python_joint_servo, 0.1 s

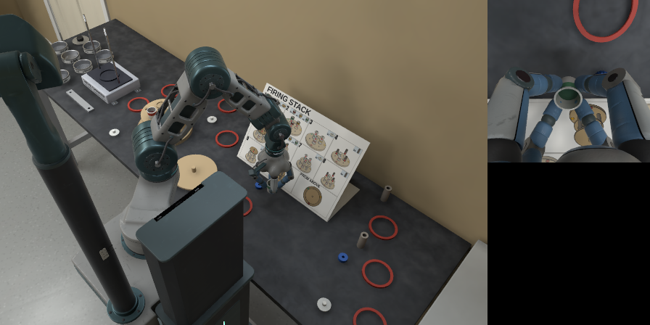R joints 50 70 29 117 0 33 -74, -10 -430 837, 0 0 -100, 70 -72 0, 29, tips 0 -25 157, 24 0 157, 0 23 157, -24 0 157. Torso joints 594. Base. Camera -548 265 1907, 47 -48 -74, -72 -70 0
arm.servo_j([0.880, 1.217, 0.509, 2.047, 0.000, 0.580, -1.299])
arm.gripper.move(0.029)
arm.move_thumb(0.000, -0.025, 0.157)
arm.move_index(0.024, 0.000, 0.157)
arm.move_middle(0.000, 0.023, 0.157)
arm.move_ring(-0.024, 0.000, 0.157)
torso.move(0.594)
base.move(0.000, 0.000, 0.000)

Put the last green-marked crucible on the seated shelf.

arm.servo_j([0.791, 1.196, 0.438, 2.087, -0.004, 0.620, -1.160])
arm.gripper.move(0.014)
arm.move_thumb(0.000, -0.017, 0.153)
arm.move_index(0.012, 0.000, 0.152)
arm.move_middle(0.000, 0.012, 0.152)
arm.move_ring(-0.012, 0.000, 0.152)
